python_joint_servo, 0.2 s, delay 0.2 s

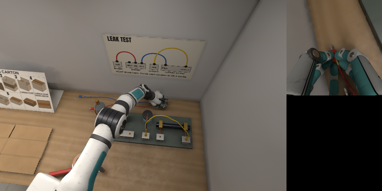R joints -1 83 50 -57 40 -72, 829 -123 42, 34 -53 -77, -32 71 -63, 17, tips 0 -15 147, 14 -4 146, 11 14 148, -10 13 147, -13 -5 147. Torso joints 788. Base. Camera 235 -199 1069, 49 19 -85, 37 -93 0
arm.servo_j([-0.015, 1.443, 0.865, -1.001, 0.692, -1.262])
arm.gripper.move(0.017)
arm.move_thumb(0.000, -0.015, 0.147)
arm.move_index(0.014, -0.004, 0.146)
arm.move_middle(0.011, 0.014, 0.148)
arm.move_ring(-0.010, 0.013, 0.147)
arm.move_little(-0.013, -0.005, 0.147)
torso.move(0.788)
base.move(0.000, 0.000, 0.000)

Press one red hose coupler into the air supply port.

arm.servo_j([-0.013, 1.406, 0.906, -1.003, 0.691, -1.260])
arm.gripper.move(0.015)
arm.move_index(0.015, -0.004, 0.147)
arm.move_middle(0.007, 0.014, 0.147)
arm.move_ring(-0.006, 0.013, 0.147)
arm.move_little(-0.014, -0.005, 0.147)
